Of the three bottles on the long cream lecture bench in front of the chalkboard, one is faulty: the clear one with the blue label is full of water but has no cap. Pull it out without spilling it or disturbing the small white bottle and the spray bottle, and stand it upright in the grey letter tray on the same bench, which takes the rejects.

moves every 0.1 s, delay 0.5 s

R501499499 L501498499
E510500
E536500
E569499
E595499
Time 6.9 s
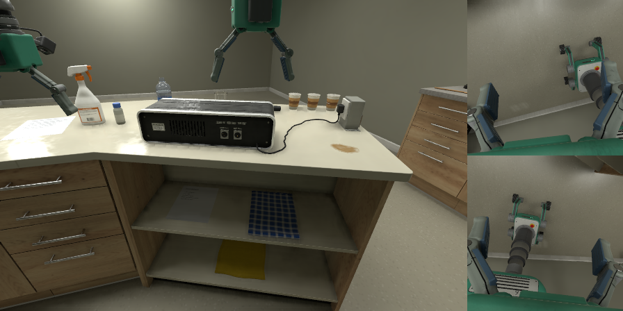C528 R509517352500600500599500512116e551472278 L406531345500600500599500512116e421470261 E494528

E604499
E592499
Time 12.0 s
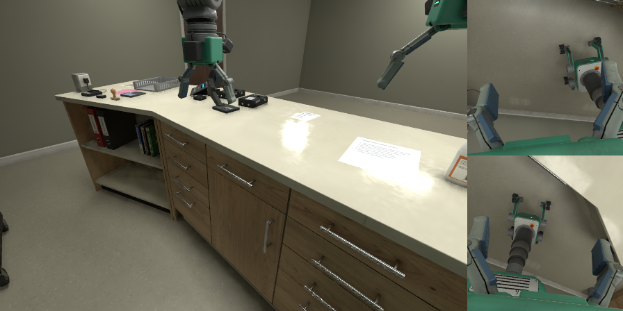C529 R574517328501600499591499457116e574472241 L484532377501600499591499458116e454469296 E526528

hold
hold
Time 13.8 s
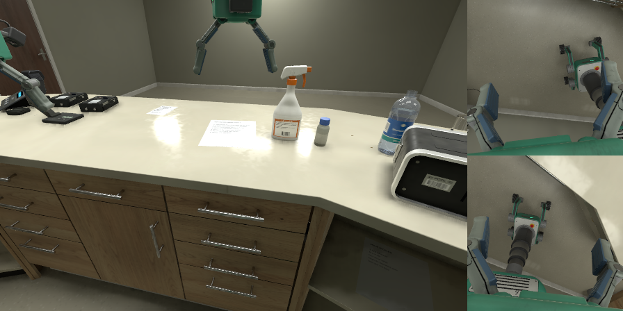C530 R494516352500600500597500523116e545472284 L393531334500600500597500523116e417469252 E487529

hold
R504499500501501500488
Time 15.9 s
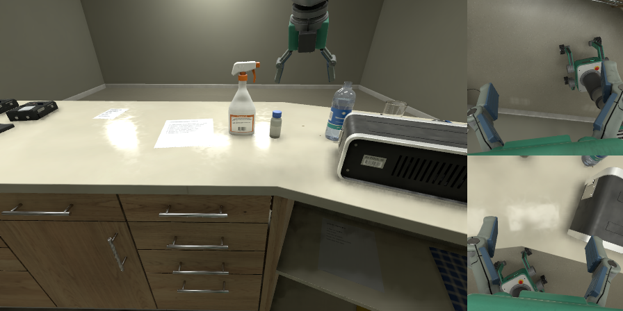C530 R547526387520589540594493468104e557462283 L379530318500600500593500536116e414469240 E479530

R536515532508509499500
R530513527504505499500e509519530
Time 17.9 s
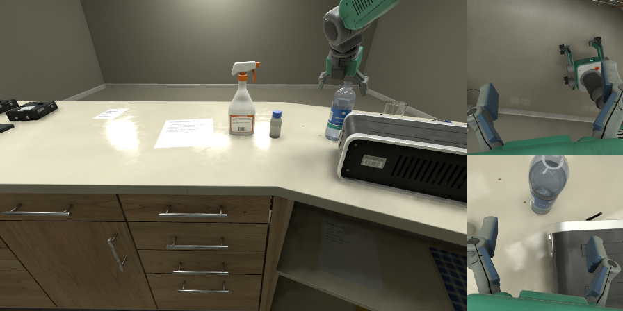C531 R581538413537579550581500441104e559474303 L379531318500600500593500536116e414469240 E479530

R521519528
R518516524
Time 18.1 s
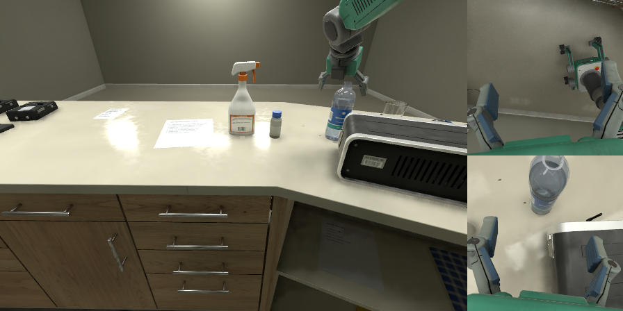C530 R582540415537579550581500441104e561477307 L379531318500600500593500536116e414469240 E479530

R515513520
R512510515
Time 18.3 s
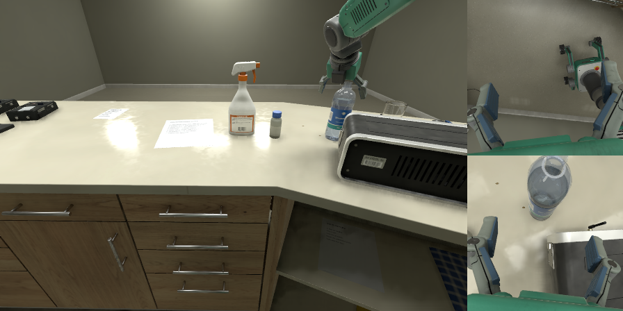C530 R584543419537579550581500441104e562479309 L379531318500600500593500536116e414469240 E479530

R509507510
R504502504
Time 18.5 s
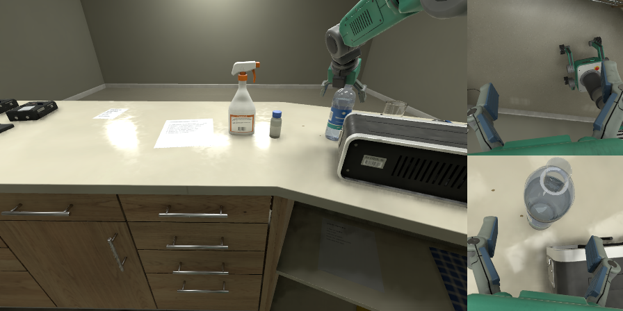C531 R589547426537579549581500441104e565485315 L379531318500600500593500536116e414469240 E479530

R500498500500500500500
hold
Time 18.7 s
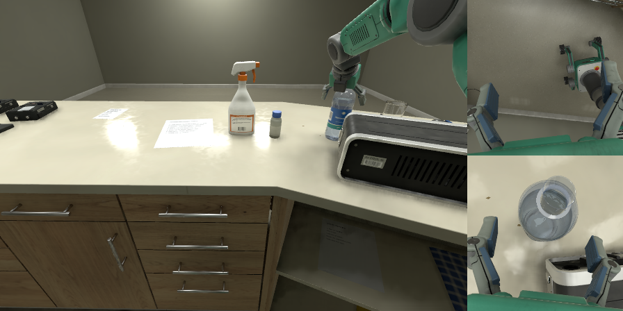C531 R593552431536579549581500441104e568492321 L379530318500600500593500536116e414469240 E479530

hold
R500498498501500500460
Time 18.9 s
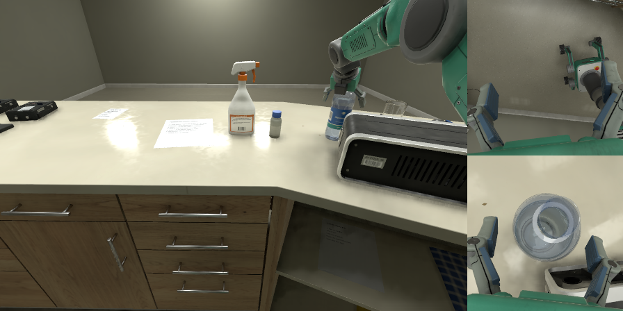C531 R596554435537579549581500441104e570497324 L379530318500600500593500536116e414469239 E479530

R500498498501500500460
R500498498500500500460
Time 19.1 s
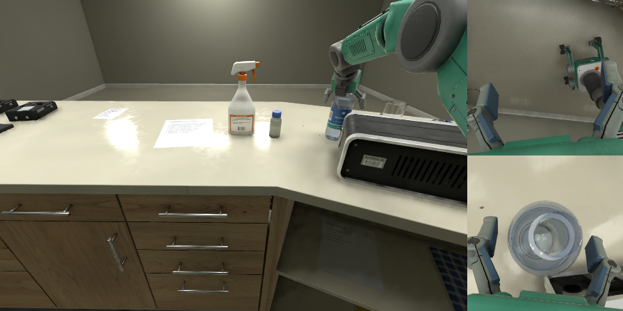C531 R597556437536579549581500441104e571499325 L379530318500600500593500536116e414469239 E479530

R499498498
R499498498500500500467
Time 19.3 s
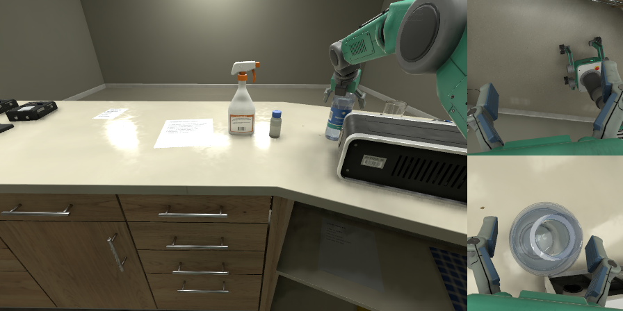C531 R597555437536579549581500441104e571500326 L379530318500600500593500536116e414469239 E479530

hold
R500497498
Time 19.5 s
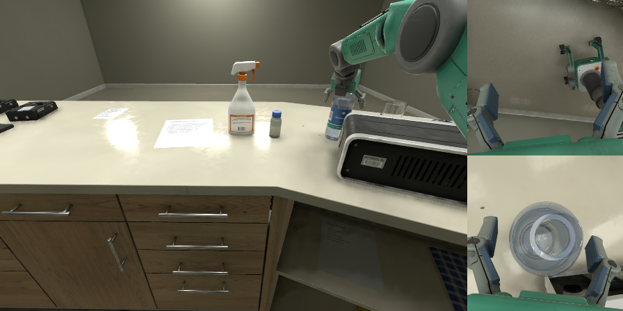C531 R597556437536579550581500441104e571499325 L379530318500600500593500536116e414469239 E479530

R500490498
R499481497500500500492
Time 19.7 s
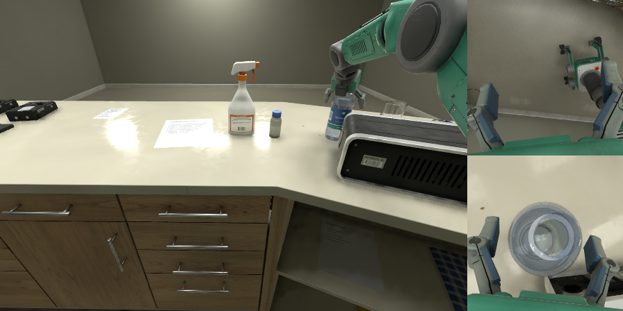C531 R597555437536579550581500441094e571499326 L379530318500600500593500536116e414469240 E479530

R497468497
R495459495
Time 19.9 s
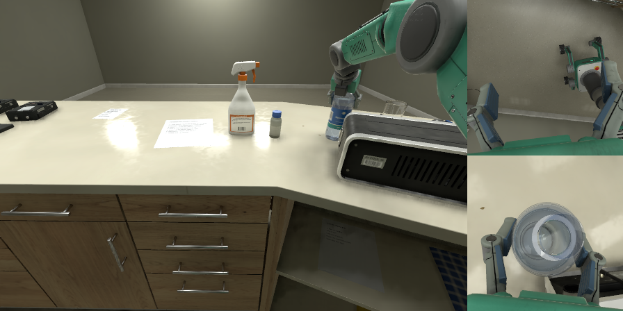C531 R597555437536579549581500441068e571499326 L379530318500600500593500536116e414469239 E479530

R492452492
R489450489
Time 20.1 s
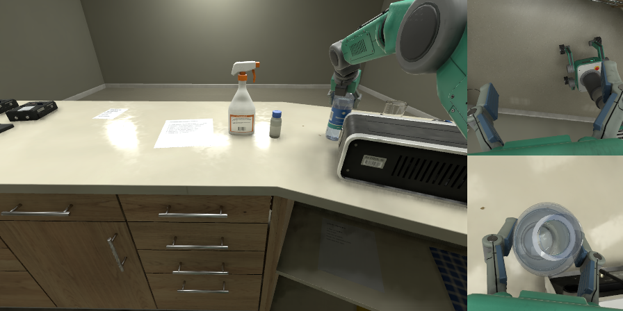C531 R597555437536579549581500441068e571499325 L379531318500600500593500536116e414469239 E479530

R484449486501497500500
R479451482501492500500
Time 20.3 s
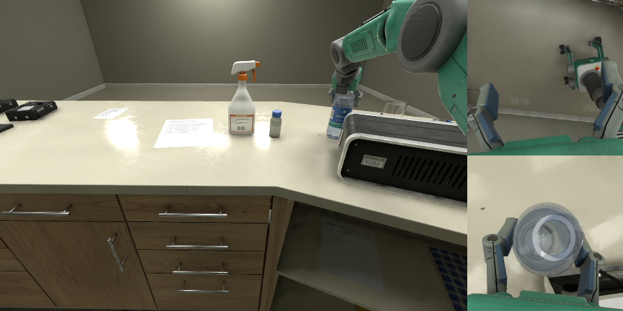C531 R597552437536579549581500441068e571498324 L379530318500600500593500536116e414469239 E479530

R473456476501487500500
R467463471500484500500
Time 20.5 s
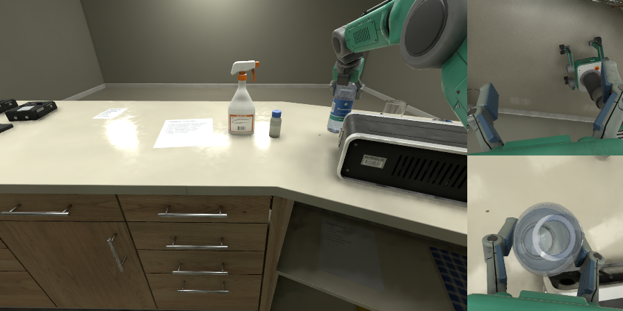C531 R596546436536579549581500441068e571497324 L379530318500600500593500536116e414469239 E479530

R461475468500482500500e503468467
R458485466500482500500
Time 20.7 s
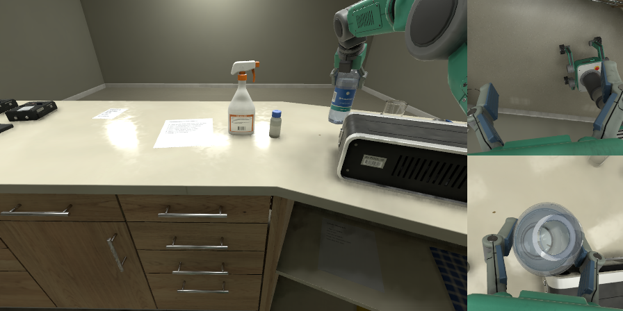C531 R594536435536579549581500441068e571494322 L379530317500600500593500536116e414469239 E479530

R457492465500482500500
R457495464499481500500
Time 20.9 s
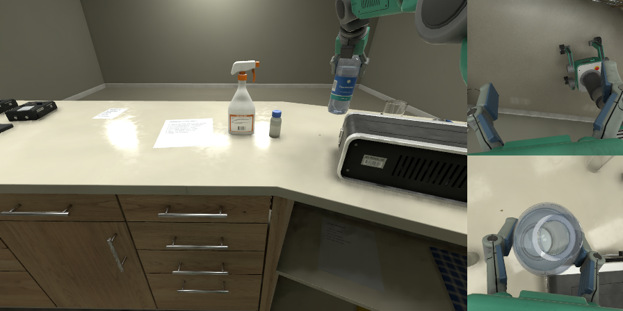C531 R589524431532579552585500447068e570484314 L379530317500600500593500536116e414469239 E479530

R457497464499481501500
R458497465500482501500
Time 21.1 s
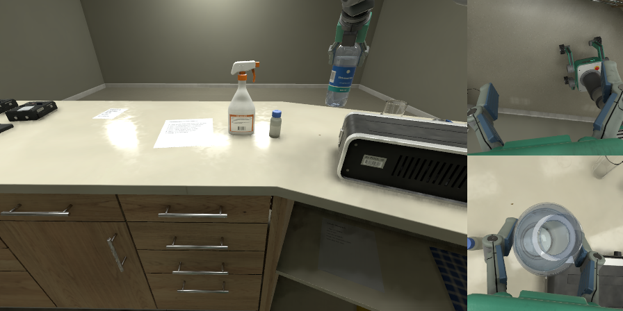C531 R584519426527579555590500455068e570480310 L379530318500600500593500536116e413469239 E479530

R461496468500484500500
R465496471499485500500
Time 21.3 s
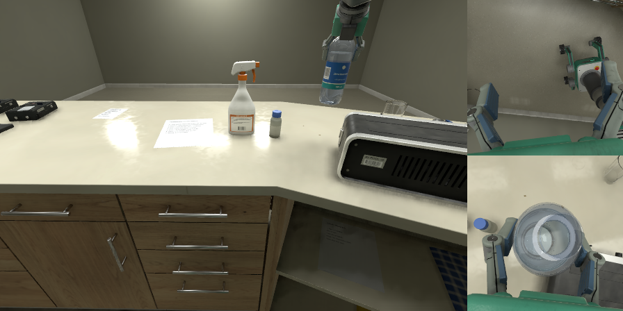C531 R575516420520578559595500468068e571473302 L379530318500600500593500536116e414469239 E479530

R471497476499488500500
R478497481500491500500
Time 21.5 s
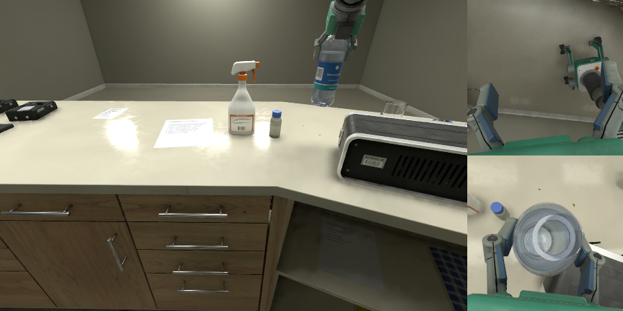C531 R566515412512579561598500481068e572467294 L379530318500600500593500536116e414469240 E479530

R487497489500494500500
R495497495
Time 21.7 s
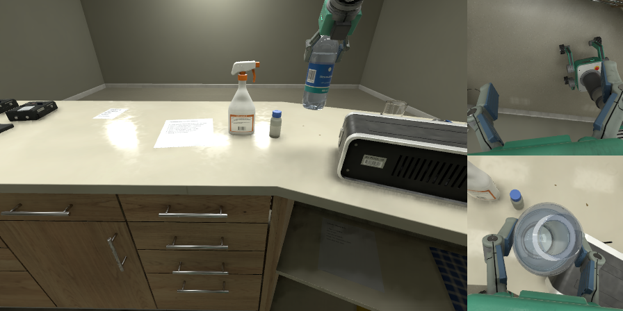C531 R555515404501578562600500498068e574462286 L379530318500600500593500536116e414469240 E479530

hold
hold
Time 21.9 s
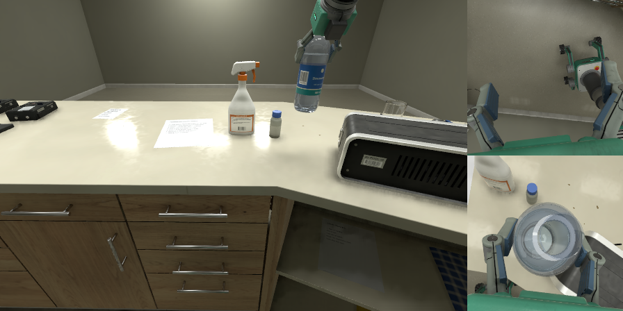C531 R550515399496579562600500506068e575462284 L379530318500600500593500536116e414469240 E479530

R500496498
hold
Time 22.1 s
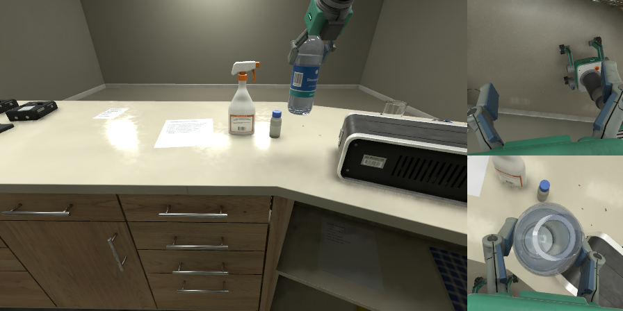C531 R544515395492579561599500514068e576461281 L379530318500600500593500536116e414469240 E479530

hold
R500495497
